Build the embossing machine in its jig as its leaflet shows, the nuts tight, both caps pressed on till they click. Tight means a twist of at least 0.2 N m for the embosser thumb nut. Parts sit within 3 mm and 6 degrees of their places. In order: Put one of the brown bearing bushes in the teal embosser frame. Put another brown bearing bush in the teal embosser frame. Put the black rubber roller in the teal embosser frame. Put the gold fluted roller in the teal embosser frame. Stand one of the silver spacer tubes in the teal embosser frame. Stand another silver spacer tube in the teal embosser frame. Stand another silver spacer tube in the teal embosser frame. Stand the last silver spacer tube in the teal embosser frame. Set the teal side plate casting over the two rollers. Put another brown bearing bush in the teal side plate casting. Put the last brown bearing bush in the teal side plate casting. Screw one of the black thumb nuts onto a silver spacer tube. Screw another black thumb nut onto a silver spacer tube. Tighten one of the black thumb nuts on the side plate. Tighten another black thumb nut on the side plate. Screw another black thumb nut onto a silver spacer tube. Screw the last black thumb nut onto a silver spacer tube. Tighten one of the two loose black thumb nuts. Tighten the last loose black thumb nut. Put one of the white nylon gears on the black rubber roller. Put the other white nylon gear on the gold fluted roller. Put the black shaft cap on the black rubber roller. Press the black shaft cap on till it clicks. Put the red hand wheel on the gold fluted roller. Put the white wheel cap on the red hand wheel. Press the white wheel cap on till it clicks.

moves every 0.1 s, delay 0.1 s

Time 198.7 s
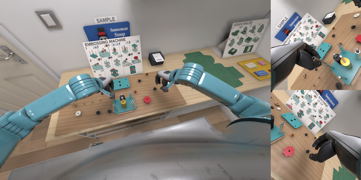C558 R536607328501600500469500595026t515526624i524567625m507567626e609579278 L463607318501600502493502400007t516464624i524442625m507442625e396576262

hold
L500505500t501488496i499504499
L500516500
L500528499
L500538499
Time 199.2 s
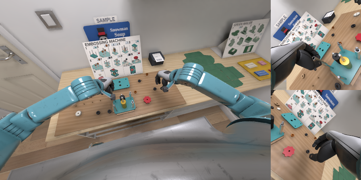C558 R536607328501600500469500595026t515526624i524567625m507567626e609579278 L463613318501600502493502400007t516464624i523441625m507442625e396578260

L500542499
L500540499
L500531499t500486495i499506498m499507497
L500520499t500484494m499508496
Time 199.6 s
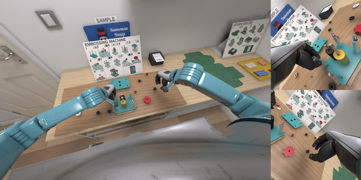C558 R536607328501600500469500595026t515526624i524567625m507567626e609579278 L463629318501600502493502400007t517464624i524441625m506442625e398584254

L500510500t500483494i499507497m499509496
Lt500489496i499505498m500506497
hold
L500500500t500489496
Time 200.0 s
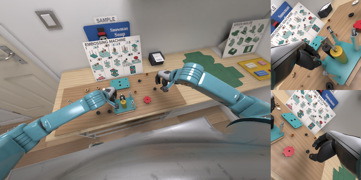C558 R536607328501600500469500595026t515526624i524567625m507567626e609579278 L463631318501600502493502400007t517464624i524441625m506442625e398585254

Lt500488495m500507497
Lt500490497i499504499m500506498
Lt500496499i500502499m500502499
Lt500501500i500499500m500499500
Lt500501500
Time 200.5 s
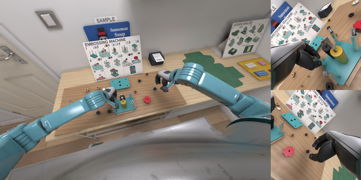C558 R536607328501600500469500595026t515526624i524567625m507567626e609579278 L463631318501600502493502400009t517465624i524440625m506441625e398585254

L500498500t500502500i500498500m500498500
L499487500t500502500i500497500m500498500
L497473500t500505500i500494500m500494500
L489460499500499500500t499508500i500492500m500491500
L478455498500498500500t499507500i500494500
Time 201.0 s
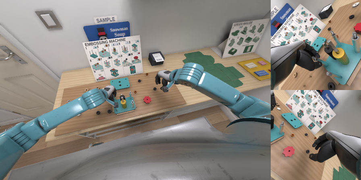C558 R536607328501600500469500595026t515526624i524567625m507567626e609579278 L462624318501600502493502400017t517469624i524436625m506437625e396582255

L461462497500497501500t499505500e470475492
L447474497500496501500e462472479
L438489496499496500500e460472467
L435499495499496500500
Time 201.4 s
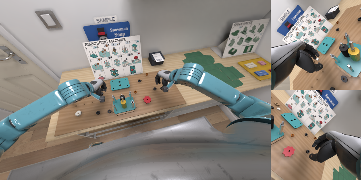C558 R536607328500600500469500595026t515526624i524567625m507567626e609579278 L445610316500600503498503400029t516475624i524431625m506431625e382571247

L435507495500496500500
L435511495500496500500
L436513494500497500500
L437513494500497500500
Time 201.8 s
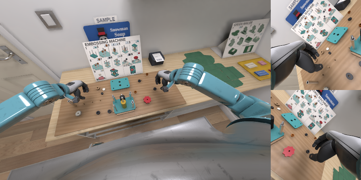C558 R536607328500600500469500595026t515526624i524567625m507567626e609579278 L418613314501600502503502400029t516475624i524431625m506431625e371561230

L440514495500497500500
L446517496500497500500
L464519497
L482519499
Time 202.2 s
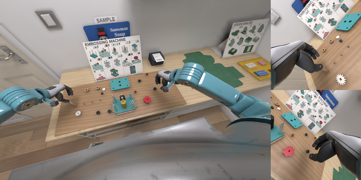C558 R536607328501600500469500595026t515526624i524567625m507567626e609579278 L394619312501600502507502400029t516475624i524431625m506431625e368555222

L494513500
L499506500
hold
hold
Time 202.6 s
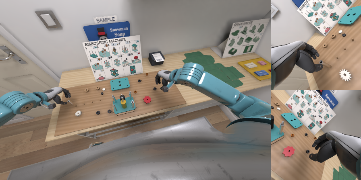C558 R536607328501600500469500595026t515526624i524567625m507567626e609579278 L392624312501600502507502400029t516475624i524431625m506431625e368556222

hold
L500508500
L500517500
L501522500
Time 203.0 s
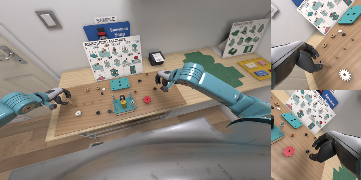C558 R536607328501600500469500595026t515526624i524567625m507567626e609579278 L392627312501600502507502400029t516475624i524431625m506431625e369557222

L500521500
L500516500
L500511499
L500505500
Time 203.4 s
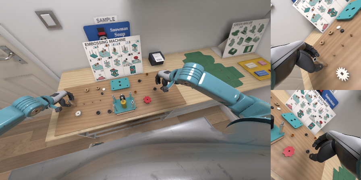C558 R536607328501600500469500595026t515526624i524567625m507567626e609579278 L392634312501600502507502400029t516475624i524431625m506431625e370561223

L500502500
hold
hold
Lt499496500i500504500m500505500
L500499500t499490500i500510500m500511500
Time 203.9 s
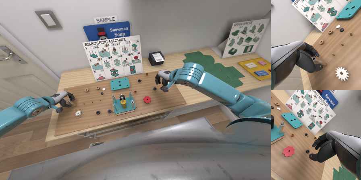C558 R536607328501600500469500595026t515526624i524567625m507567626e609579278 L392634312501600502507502400028t516474624i524432625m506432625e370561223

Lt500489500i500510500m500511500
Lt500498500i499501500m500501500
Lt501486496i499506498m499506497
L500500501500501500500t503474489i498512496m499513494
